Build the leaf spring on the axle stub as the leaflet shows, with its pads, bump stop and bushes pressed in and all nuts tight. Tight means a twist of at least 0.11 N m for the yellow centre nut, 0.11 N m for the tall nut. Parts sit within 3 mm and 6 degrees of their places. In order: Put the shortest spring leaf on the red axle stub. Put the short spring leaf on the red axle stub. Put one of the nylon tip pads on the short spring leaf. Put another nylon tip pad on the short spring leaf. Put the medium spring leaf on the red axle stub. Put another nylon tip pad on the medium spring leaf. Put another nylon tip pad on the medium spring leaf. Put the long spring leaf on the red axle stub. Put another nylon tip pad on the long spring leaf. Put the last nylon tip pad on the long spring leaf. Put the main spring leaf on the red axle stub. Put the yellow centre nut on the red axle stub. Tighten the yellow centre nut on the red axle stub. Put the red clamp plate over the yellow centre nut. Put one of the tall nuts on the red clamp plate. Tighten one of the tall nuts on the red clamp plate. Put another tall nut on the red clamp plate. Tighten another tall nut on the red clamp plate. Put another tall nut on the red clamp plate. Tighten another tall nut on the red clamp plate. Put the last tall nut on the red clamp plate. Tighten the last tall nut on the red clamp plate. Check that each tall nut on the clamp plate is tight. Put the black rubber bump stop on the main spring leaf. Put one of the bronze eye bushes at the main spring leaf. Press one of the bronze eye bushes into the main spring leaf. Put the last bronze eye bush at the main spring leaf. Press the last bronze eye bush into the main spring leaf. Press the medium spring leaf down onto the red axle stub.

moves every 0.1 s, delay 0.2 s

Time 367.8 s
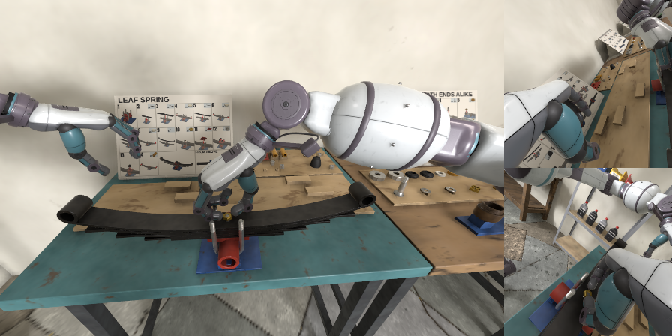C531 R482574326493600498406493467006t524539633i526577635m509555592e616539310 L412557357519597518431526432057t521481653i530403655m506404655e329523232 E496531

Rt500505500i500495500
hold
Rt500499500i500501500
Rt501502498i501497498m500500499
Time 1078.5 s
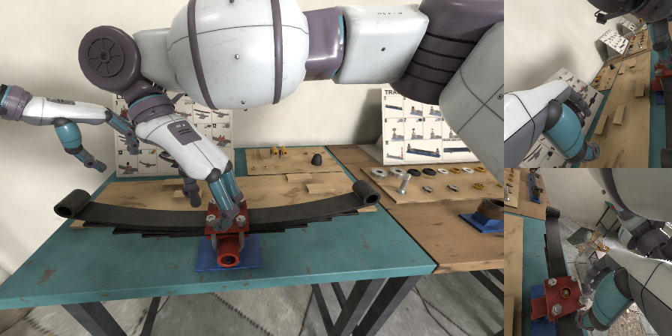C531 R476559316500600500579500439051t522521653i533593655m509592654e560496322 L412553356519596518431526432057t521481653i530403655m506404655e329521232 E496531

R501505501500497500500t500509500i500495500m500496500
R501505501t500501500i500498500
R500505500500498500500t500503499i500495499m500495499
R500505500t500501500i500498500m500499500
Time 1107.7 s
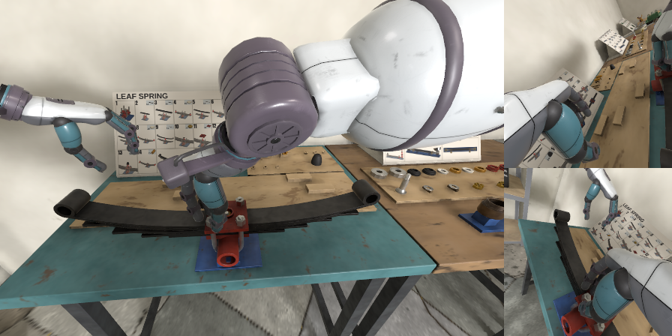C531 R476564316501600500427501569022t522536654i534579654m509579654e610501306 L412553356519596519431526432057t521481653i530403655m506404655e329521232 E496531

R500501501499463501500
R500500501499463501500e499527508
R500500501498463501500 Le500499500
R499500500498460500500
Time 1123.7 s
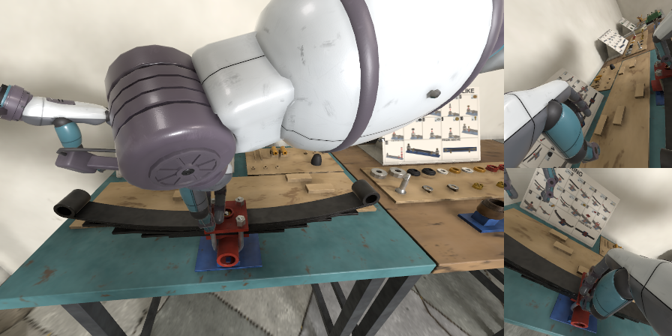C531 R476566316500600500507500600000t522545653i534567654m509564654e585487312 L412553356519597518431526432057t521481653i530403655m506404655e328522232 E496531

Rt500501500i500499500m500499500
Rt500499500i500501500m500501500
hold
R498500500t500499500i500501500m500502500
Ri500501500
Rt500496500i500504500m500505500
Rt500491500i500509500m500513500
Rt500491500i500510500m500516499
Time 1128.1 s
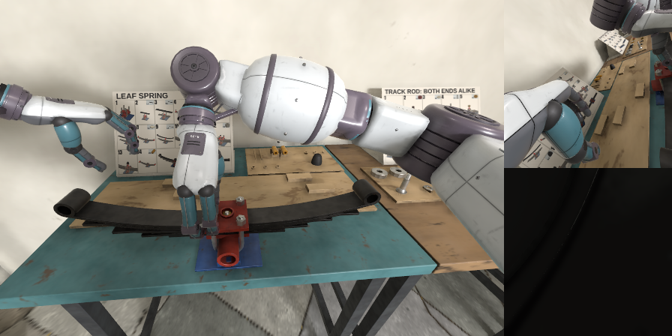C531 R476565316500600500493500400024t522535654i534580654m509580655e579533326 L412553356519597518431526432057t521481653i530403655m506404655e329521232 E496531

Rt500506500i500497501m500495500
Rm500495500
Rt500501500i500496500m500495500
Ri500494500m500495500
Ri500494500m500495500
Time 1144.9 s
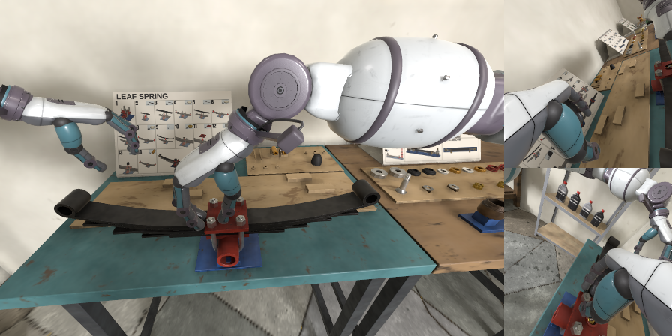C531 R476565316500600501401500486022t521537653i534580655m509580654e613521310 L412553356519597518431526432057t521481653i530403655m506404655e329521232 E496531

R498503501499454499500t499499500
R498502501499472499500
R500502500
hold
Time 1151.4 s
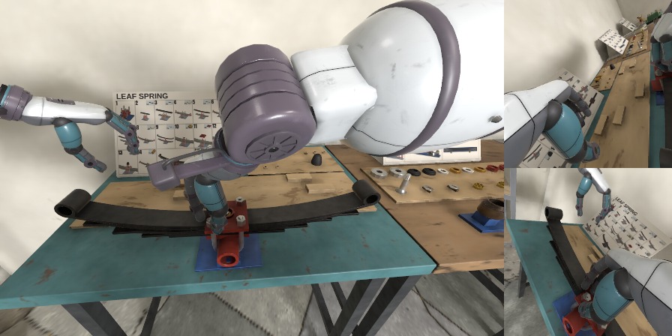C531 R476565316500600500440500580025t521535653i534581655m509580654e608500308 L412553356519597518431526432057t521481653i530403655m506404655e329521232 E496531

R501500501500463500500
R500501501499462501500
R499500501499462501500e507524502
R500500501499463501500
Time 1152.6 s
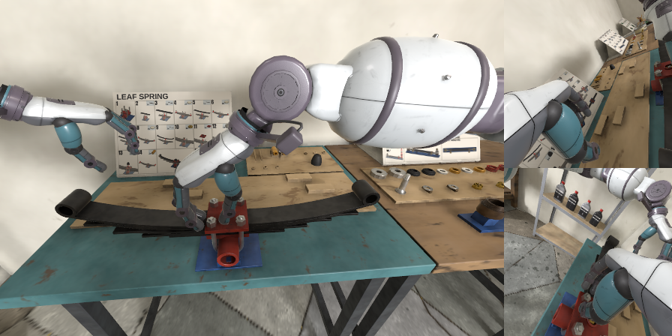C531 R476565316500600500401500488025t521535653i534580655m509581654e614519309 L412553356519596519431526432057t521481653i530403655m506404655e329522232 E496531

R499503500499477500500t500504499i500498500m500498500
Rt500506498i500497499m500497499
R500500500500498499500t500499500i500501500m500501500
Rt500496501m500501500
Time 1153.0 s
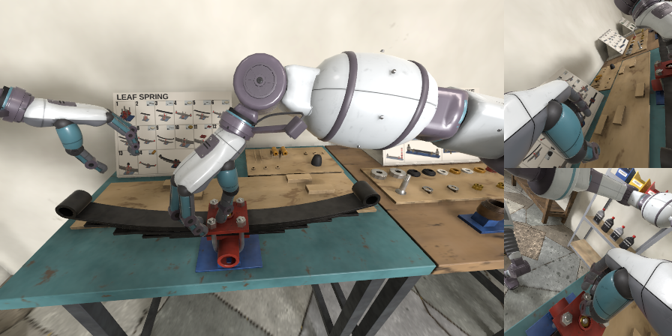C531 R476567316499600500413499450019t522539652i534578654m509579654e607527315 L412554356519597518431526432057t521481653i530403655m506404655e329522232 E496531

R500500500i500502501m500501501
hold
hold
Rt500500501i500498500m500499500
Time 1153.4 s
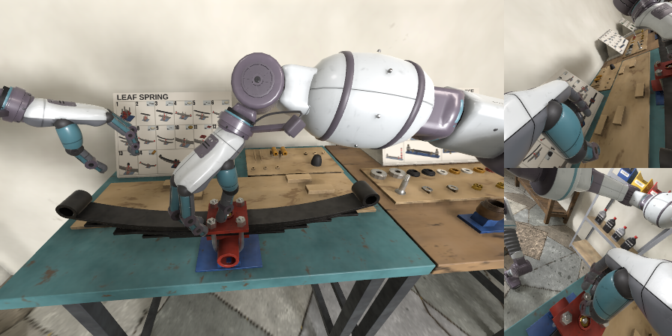C531 R476567316500600500414500449020t522538653i534579655m509579654e606527316 L412554356519597518431526432057t521481653i530403655m506404655e329522232 E496531

Rt500503500i500495500m500496500
Rt500504500i500495500m500496500
Rt499504500i500495500m500495500
Ri500495500m500495500
Rt500504500i500494500m500495500
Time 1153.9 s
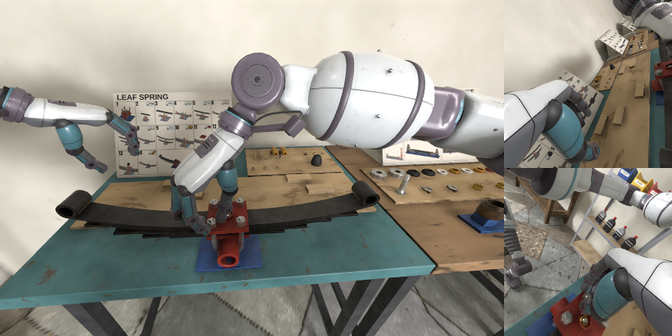C531 R476567316500600500414500449014t522541653i534575655m509576654e606527315 L412554356519597518431526432057t521481653i530403655m506404655e329522232 E496531

Rt500504500i500494500m500495500
Rt500505500i500494500m500495500
Rt500502500m500495500
Rm500500499
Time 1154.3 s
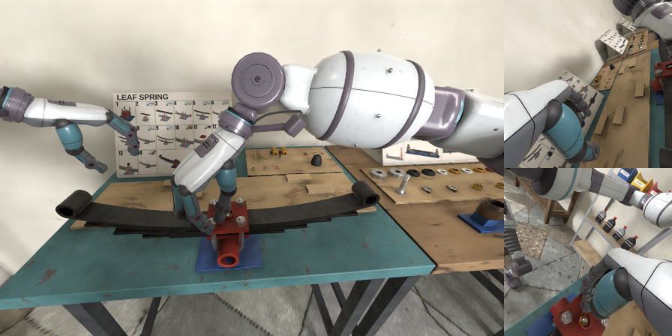C531 R476566316500600500414500449005t521544653i534568655m509570655e606527316 L412554356519597518431526432057t521481653i530403655m506404655e329522232 E496531

Rt501508498i499496498m500497498
Rt501515495i498493497m500494497
R500501500500505500500t501513496
R500501499500521500500t501514496
R500501499500536500500t502516495i498493498m499493497e524479483
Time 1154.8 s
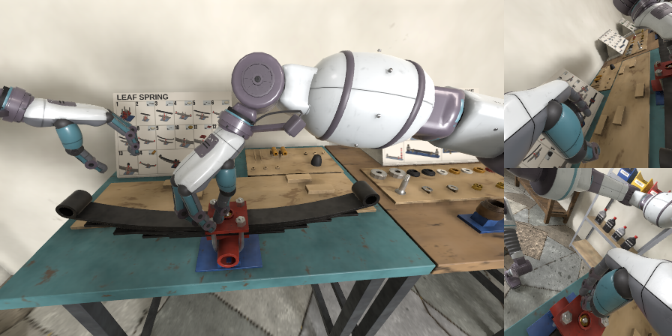C531 R476566316500600500414500449000t521546653i534564654m509568654e606527316 L412554356519597518431526432057t521481653i530403655m506404655e329522232 E496531

R500501499500541500500
R500501499500540501500e518469482
R499500499500538501500t504516495 Le500501500
R498501500501538501500e503469489
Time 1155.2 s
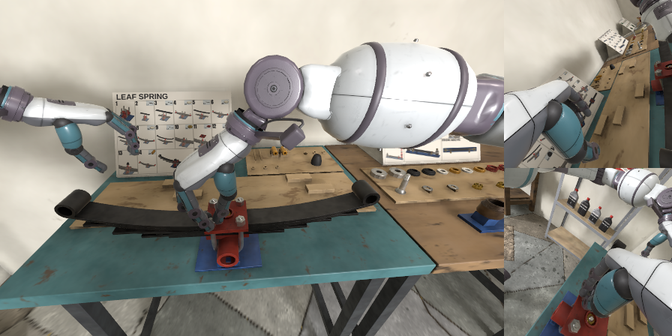C531 R476566316501600500401501489000t518547653i533562654m509568655e613519310 L412553356519597518431526432057t521481653i530403655m506404655e328522232 E496531

R498501500501538500500e496478496
R497500500501539500500e488499508
R497500501500541500500e480519519
R497500503500532501500e480519518
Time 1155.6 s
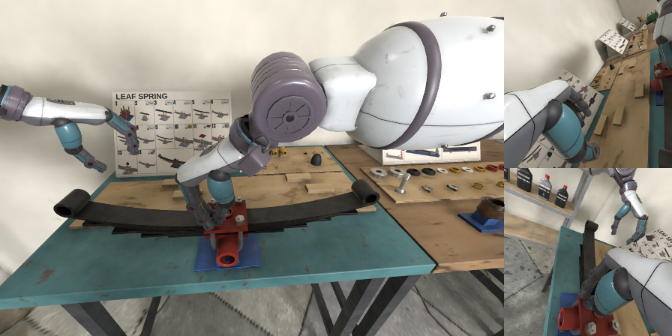C531 R477566316501600500413501549000t515550652i533557652m508566653e614509307 L412553356519597518431526432057t521481653i530403655m506404655e328521232 E496531

R497500504500516501500
Rm500489495
hold
Rt505513496m500490496
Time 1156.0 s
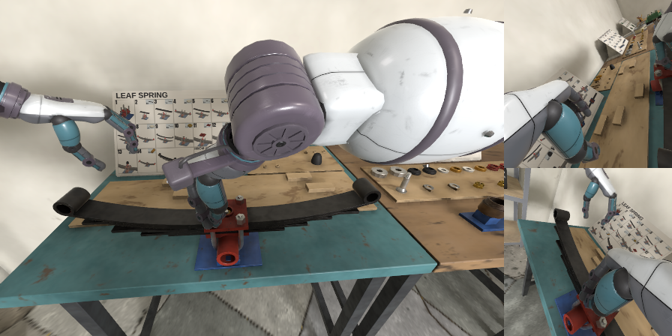C531 R477565315500600500435500576000t517551651i531554651m508570656e610512311 L412552356519596519431526432057t521481653i530403655m506404655e329521232 E496531

Ri501504502
Rm500491496
Ri501503501m500488494
hold
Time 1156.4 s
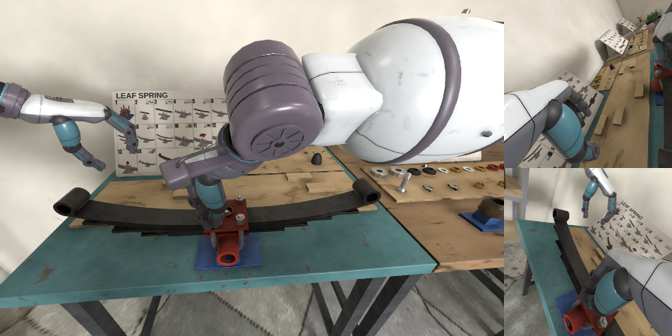C530 R477564315500600500435500576000t517552651i531553650m508571656e609512311 L412552356519596519431526432057t521481653i530403655m506404655e328521232 E496531

hold
hold
hold
hold
hold
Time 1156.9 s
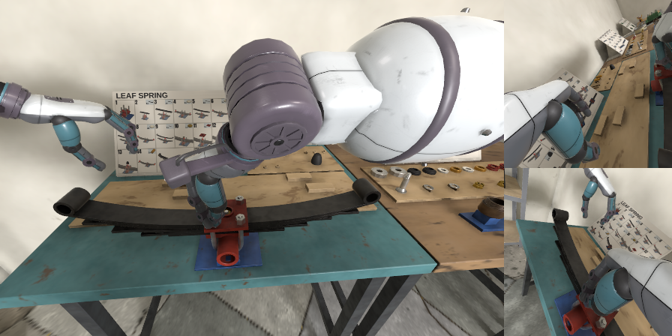C531 R476564315500600500435500576000t518552652i531552650m509570656e609512311 L412552356519596519431526432057t521481653i530403655m506404655e328521232 E496531

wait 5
Ri501505503
R498502504t503507498i501503502m499493497
R498501505t501501499i500501500m500499499
R498499505t500499500m500501500
R498497503
R499496502t501501500i501503501m500502500
R500495502t502500500i501504501m500502500
R500494501t502496500i502510502m500504499
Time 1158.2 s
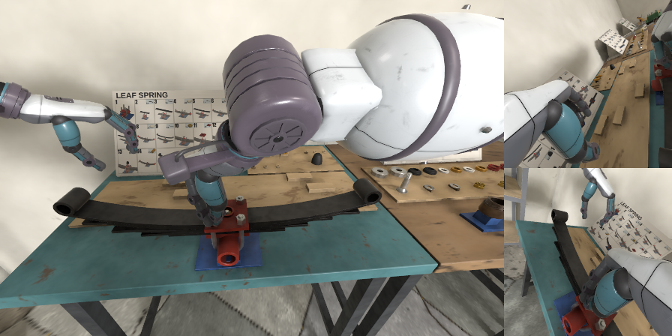C531 R476563315500600500435500576000t516549652i530551649m509571656e609512311 L412552356519597518431526432057t521481653i530403655m506404655e329521232 E496531

R500494500t503490501i503518505m500506499
R501493500500495500500t504487501i502516503m500507499
R505493500500483500500t503489501i501518503m500506499
R509495501500471500500t502494501e524517489
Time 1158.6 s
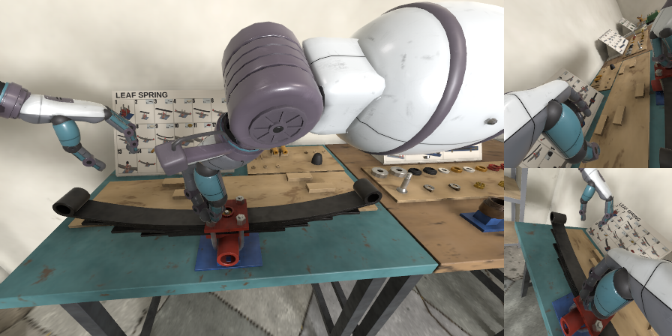C531 R476561316500600500435500576001t518546652i532561651m509575655e609511310 L412552356519597518431526432057t521481653i530403655m506404655e329521232 E496531

R512498501500465500500i500509502
R512499501499462500500
R513501502499462500500
R513502503499462501500e508525498
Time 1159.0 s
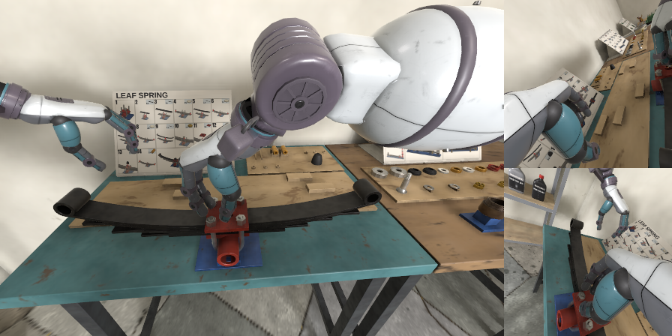C531 R479559316500600501413500549023t521536653i533578654m509580654e617517307 L412552356519596519431526432057t521481653i530403655m506404655e329521232 E496531

R514502502499461500500
R514501502499459500500
R513502502499456500500
R511502502499454499500e475519519
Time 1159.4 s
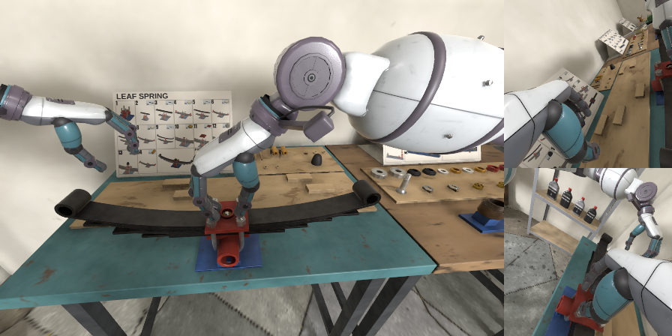C531 R486560317500600501401500487024t521536653i533580655m509581654e619531307 L412553356519596519431526432057t521481653i530403655m506404655e329521232 E496531

R507503500499457499500
R503501499499473499500
hold
hold
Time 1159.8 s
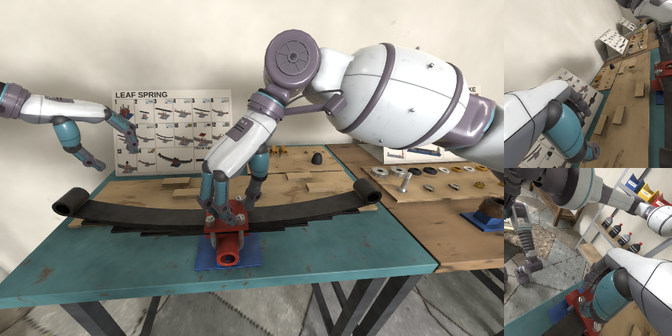C531 R490560316499600501426499433024t521536653i533580655m509581654e611536313 L412552355519597518431526432057t521481653i530403655m506404655e329521231 E496531

hold
Ri500501500
Rt500494501i500509502m499494497
Rt500478503i497525503m498480481
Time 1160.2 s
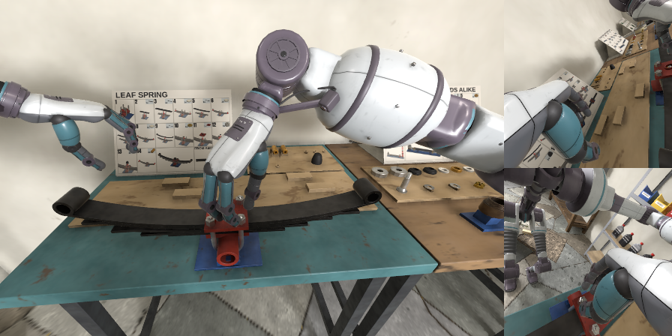C531 R490560316499600500428500430024t521536653i533580655m509581654e610536314 L412552356519597518431526432057t521481653i530403655m506404655e329521232 E496531

Rt501466501i495535501m499476461
Rt501459497i492536497m500483453
Ri493525495m501494461
Rt500483497i493513496
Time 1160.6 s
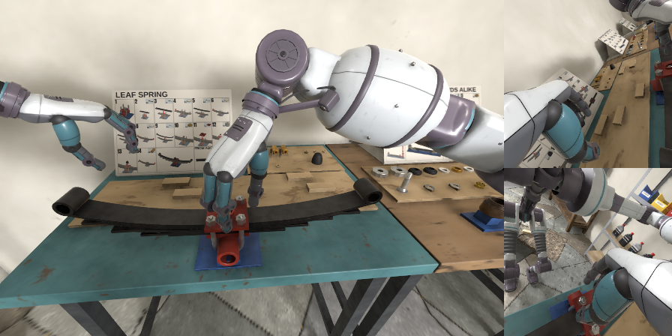C531 R490560316500600500428500430045t521516656i531604658m507561634e610536314 L412552356519597518431526432057t521481653i530403655m506404655e329521232 E496531

Rm501499490
hold
hold
R500500501499502500500t500503501i500496501
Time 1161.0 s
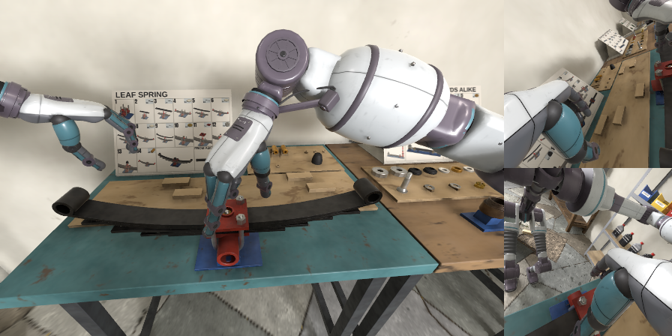C531 R490560316500600500428500430084t521486652i522627654m508555595e610536314 L412552356519597518431526432057t521481653i530403655m506404655e329521232 E496531

R500500501499504500500t500506501i500492501
R501500501500505501500t500509501i500490501
R501500501500505501500t500510500i500492499
R501500501499505501500t500511500i500494499e507497496
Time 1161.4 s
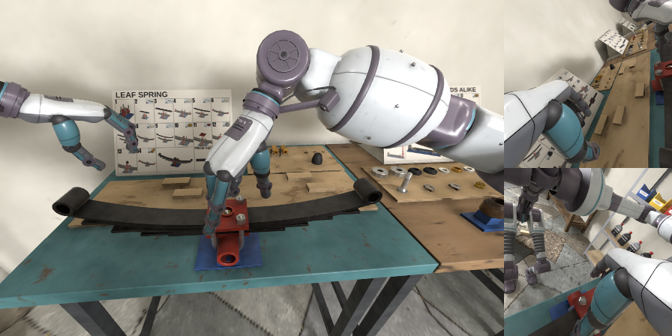C531 R490560317500600499426499433078t521489653i522621655m509554593e610536314 L412552356519597518431526432057t521481653i530403655m506404655e329521232 E496531

R500500500499505501500t500511500i500494499
R500500500500505501500t500511500i500492500
R499500501500505501500t500510499i500490496
R500501501499505501500t500510493i500489490
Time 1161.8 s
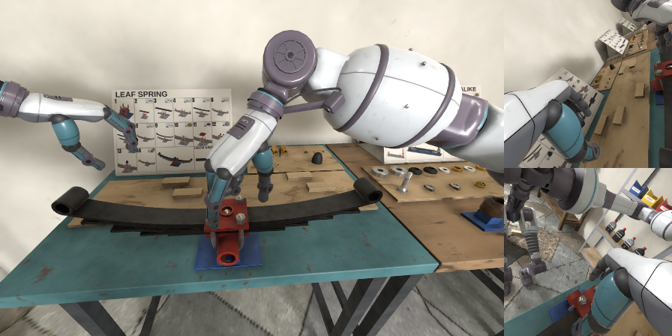C531 R490559317499600499422498438059t522503653i522612655m509554593e613535312 L412552355519597518431526432057t521481653i530403655m506404655e329521232 E496531

R501502501499506501500t502511486i502490486
R501502501500506501500t502510483i502491485
R500502501500505501500t502506487i503492490
R500503500499505501500t501506493i502491495
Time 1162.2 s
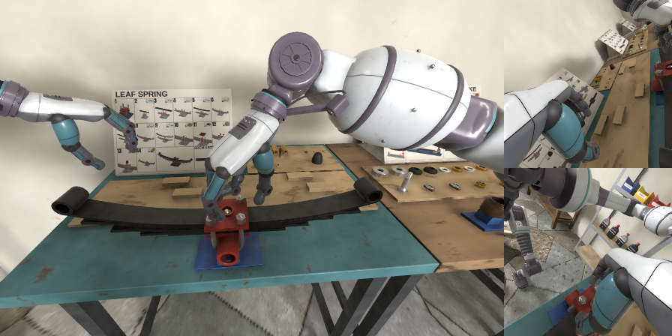C531 R490560317497600498417497445037t522517647i522597645m509554593e615536310 L412551355519596518431526432057t521481653i530403655m506404655e329521231 E496531

R500504500499505501500t500508497i501490499
R500506500500505501500t500510499i501495500
R500506500500505501500i501495500
R500506500500505501500t500506500i500496500
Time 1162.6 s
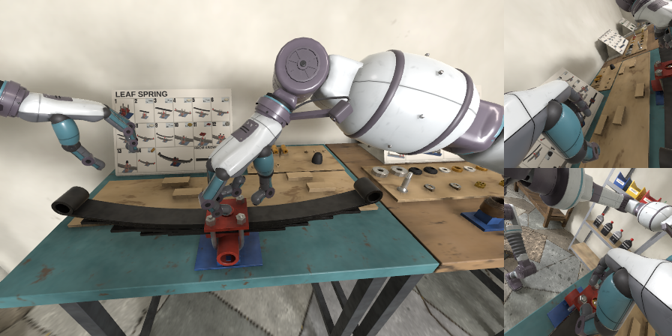C531 R490561317496600497413495451023t524526634i525585635m509554593e618536309 L412551355519596518431526432057t521481653i530403655m506404655e329521232 E496531

R500505500499505501500t500498500i500499500
R500505500499505501500t500499499i500496499m500500498
R500503500500505501500t500499500i500499500m500501500
R500502500t500504500m500500501
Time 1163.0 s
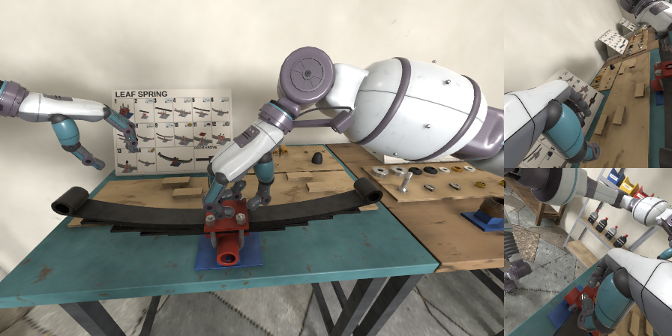C531 R490563317495600497410494458012t524534633i526580635m509554593e620538307 L412551355519596518431526432057t521481653i530403655m506404655e329521232 E496531

R500500500500501500500t500504500
R500500500t500502499i500497499m500500499e501497499
Rt500499500i500501500m499500500
Rt500499500i500499500
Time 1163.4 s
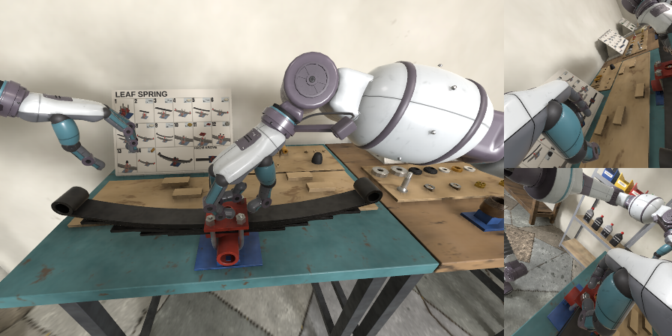C531 R490564317494600497408493462011t524535633i526579635m509554593e621538306 L412551355519596518431526432057t521481653i530403655m506404655e329521232 E496531

Rt500501500i500501500m500500501
Rt500502500
Ri500501500
hold
hold
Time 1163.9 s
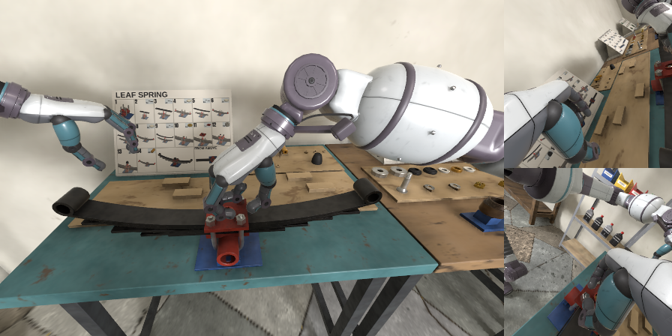C531 R490565317494600497408493462009t524537633i526579635m509554593e622538306 L412552356519597518431526432057t521481653i530403655m506404655e329521232 E496531

R499502501
R499503502t500501500i500499500m500500499
R500505502t500503499i500497499m500500497
R500505501t500499500i500499500m500500499
R500505500t500500501m500500501
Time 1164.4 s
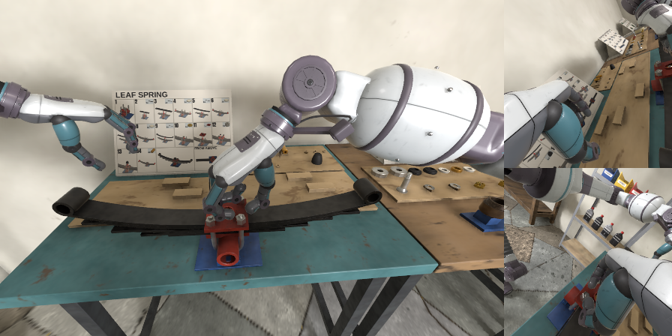C531 R490565318494600497408493462008t524537633i526579635m509554593e621538306 L412552356519597518431526432057t521481653i530403655m506404655e329521232 E496531

R500504499t500499501i500501501
hold
R499501500
hold
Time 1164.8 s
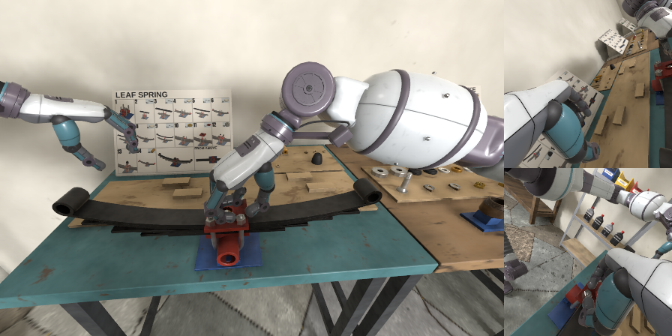C531 R490567318494600497408493462008t524537634i526578635m509554593e621539306 L412552356519597518431526432057t521481653i530403655m506404655e329521232 E496531

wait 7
Rt500504500i500497500
Rt500506500i501495500
Ri501495500
Rt500499500i501495500
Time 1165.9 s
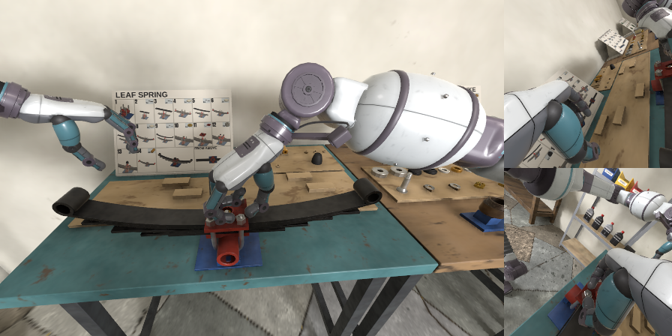C531 R489568318494600497408493462007t524538633i526578636m509554593e621539306 L412552356519597518431526432057t521481653i530403655m506404655e329521232 E496531

Rt500501498i500497498
Rt500502498i500497498m500500498
Rt500505498i500496498m500500497
Rt501505499m500500496
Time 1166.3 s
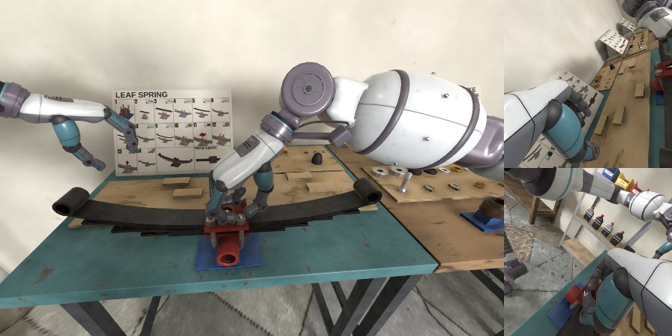C531 R489567318494600497408493462004t524540634i527574636m509554593e621539306 L412552356519597518431526432057t521481653i530403655m506404655e329521232 E496531

hold
hold
R500501500500503500500
R501501500500507500500
